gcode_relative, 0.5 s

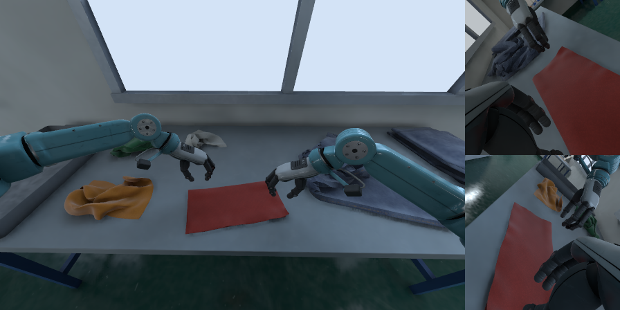R 483 -151 76, 1 3 -100, 26 96 4, 31, tips 15 24 124, 21 70 125, 4 70 125. L 548 111 77, 1 -3 -100, -17 99 -3, 35, tips 15 -22 125, 21 -71 125, 4 -72 126. Base. Head 0 40. Camera 198 0 467, 77 0 -64, 0 -100 0

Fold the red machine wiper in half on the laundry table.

T1 G91 G1 X-10.3 Y-0.1 Z5.1 A0.0 B0.1 C3.9 S33.6
T2 G91 G1 X3.2 Y-0.9 Z4.8 A-0.4 B0.0 C-0.9 S34.6
